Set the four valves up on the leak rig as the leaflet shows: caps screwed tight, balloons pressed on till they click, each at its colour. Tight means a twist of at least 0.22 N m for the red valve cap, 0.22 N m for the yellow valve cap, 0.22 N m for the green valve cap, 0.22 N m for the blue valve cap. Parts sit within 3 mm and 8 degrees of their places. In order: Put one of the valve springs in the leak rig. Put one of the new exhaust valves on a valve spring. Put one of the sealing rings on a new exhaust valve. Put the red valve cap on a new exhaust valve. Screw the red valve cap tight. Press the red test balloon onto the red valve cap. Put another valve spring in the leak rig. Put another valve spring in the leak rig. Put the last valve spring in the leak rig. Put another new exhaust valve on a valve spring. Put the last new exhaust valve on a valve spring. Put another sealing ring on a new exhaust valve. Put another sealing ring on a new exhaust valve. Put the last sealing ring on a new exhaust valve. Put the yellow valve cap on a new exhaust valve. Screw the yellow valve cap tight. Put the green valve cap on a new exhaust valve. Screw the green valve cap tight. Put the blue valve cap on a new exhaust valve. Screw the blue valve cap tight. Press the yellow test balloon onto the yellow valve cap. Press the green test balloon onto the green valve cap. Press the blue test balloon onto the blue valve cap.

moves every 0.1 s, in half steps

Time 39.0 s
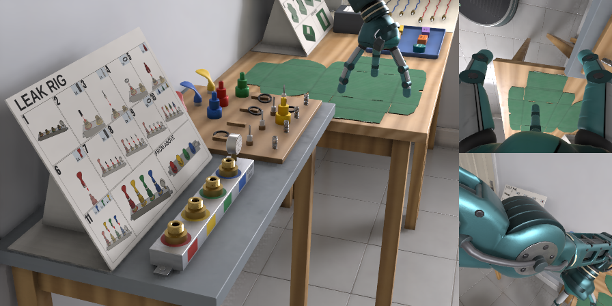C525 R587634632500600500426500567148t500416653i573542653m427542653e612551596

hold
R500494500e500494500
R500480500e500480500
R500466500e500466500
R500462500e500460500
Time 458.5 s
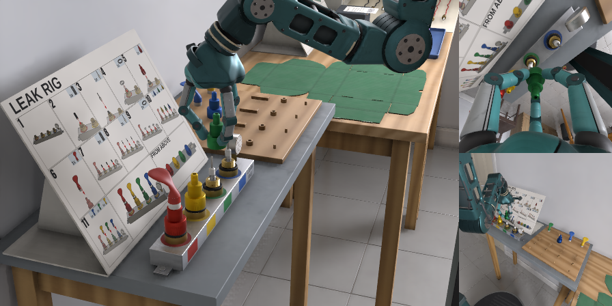C525 R495617523500600500600500494027t500479652i518511652m480512652e573581536

R484512481499488502500i481492490m520487488
R494510493500490500500i481492490m520487488
R500506500i481492491m520487489
Ri481492491m520487489
R500500500497500501500t499514493i481492490m520487488
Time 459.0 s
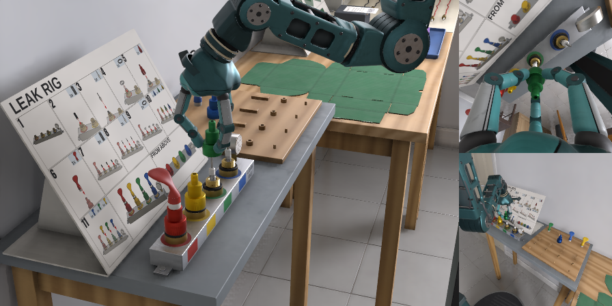C525 R494619521500600500600500499027t500479652i518511652m480512652e572580536

Rt499514493i481492490m520487488
Rt499514493i481492490m520487488
Rt499514494i481492491m520487489
R500504500t499514494i481492491m520487489
R500510500t499514494i481492491m520487489
R502518501498500499500t499514493i481492490m520487488
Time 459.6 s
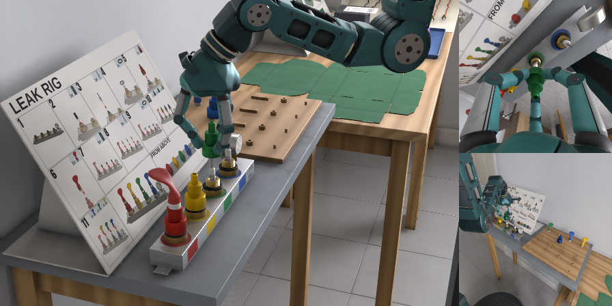C525 R493619521500600499600500499027t500479652i518511652m480512652e573580536

R501522503496500498500t499514493i481492490m520487488
R499528502t499514493i481492490m520487488
R500530500t499514494i481492491m520487489
R500530500t499514494i481492491m520486489
R500528500t499514494i481492491m520486489
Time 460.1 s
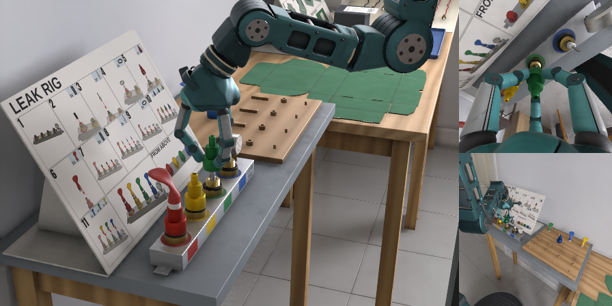C525 R493626521501600498600499500027t500479652i518511652m480512652e574581536

R500524500t499514493i481493490m520486488
R500516500t499514493i481493490m520486488
R500508500t499514494i481493491m520486488
Rt499514494i481493491m520486488
Rt499514494i481493491m520486488
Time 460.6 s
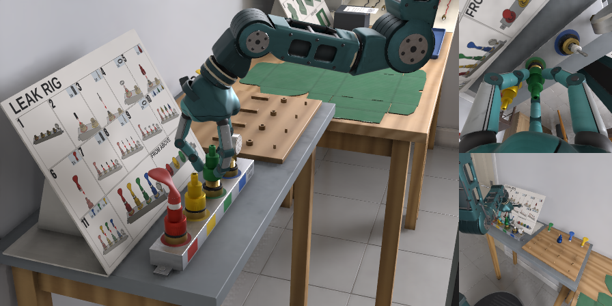C525 R493630521501600498600499499027t500479652i518511652m480512652e575581537

Rt499514494i481493491m520486489
Rt499514493i481493491m520486488
R500502500t499514493i481493491m520486488
Rt499514494i481493491m520486488
R500504500t499514494i481493491m520486488
R500506500t499514494i481493491m520486488
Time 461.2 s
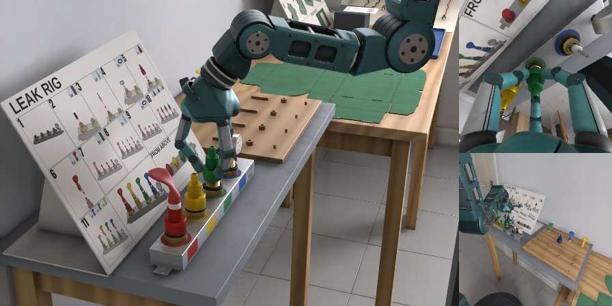C525 R493631521501600498600499499027t500479652i518511652m480512652e575581537

R500508500t499514493i481493491m520486488
R500508500t499514493i481493491m520486488
R500508500t499514494i481493491m520486488
R502506501t499514494i481493491m520486488
R500506500t499514494i482493491m520486488
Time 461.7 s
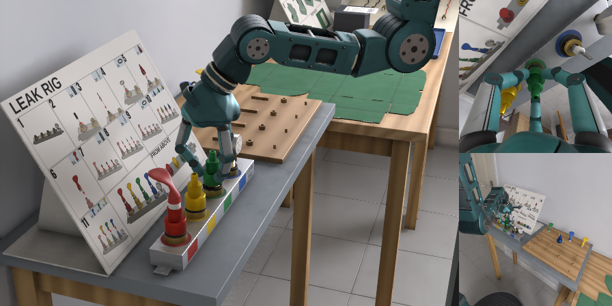C525 R494633521501600498600499499027t500479652i518511652m480512652e575581537

Rt499514494i482493491m520486488
R500502500t499514493i482493491m520486488
Rt499514493i482493491m520486488
Rt499514493i482494491m520486488
Rt499514494i482494491m520486488
R500502500500502500500t499514494i482494491m520486488
R500502500500514500500t499514494i482494492m520486488
R500502500500530500500t499514494i482494492m520486488
